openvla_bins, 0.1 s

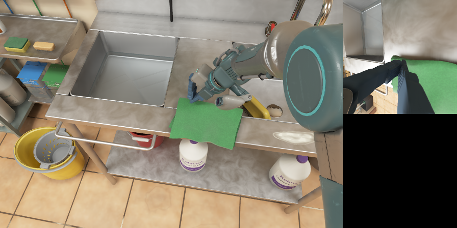R 71 -55 844, -40 26 88, 77 61 17, 0. Camera 1623, -4 -53 -85

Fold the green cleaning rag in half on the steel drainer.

127 128 129 128 128 128 1
